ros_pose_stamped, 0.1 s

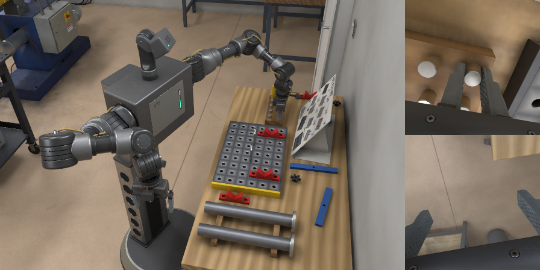R 376 -383 1172, 0 0 -100, 90 45 0, 110. L 353 644 900, 0 0 -100, 38 -92 0, 20. Base. Camera 1068 -999 2238, -47 61 -64, 81 58 -3
right_pose: {position: {x: 0.3760, y: -0.3833, z: 1.1722}, orientation: {x: -0.527, y: -0.850, z: 0.001, w: 0.001}}
right_gripper: {position: 0.1100}
left_pose: {position: {x: 0.3529, y: 0.6438, z: 0.9001}, orientation: {x: -0.981, y: -0.195, z: 0.002, w: 0.000}}
left_gripper: {position: 0.0203}
base: {forward: 0.0000, left: 0.0000, turn_left: 0.000}

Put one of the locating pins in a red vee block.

right_pose: {position: {x: 0.3762, y: -0.3836, z: 1.1720}, orientation: {x: -0.527, y: -0.850, z: 0.001, w: 0.001}}
left_pose: {position: {x: 0.3537, y: 0.6428, z: 0.9010}, orientation: {x: -0.981, y: -0.195, z: 0.000, w: -0.001}}
left_gripper: {position: 0.0004}
base: {forward: -0.0001, left: 0.0000, turn_left: 0.000}
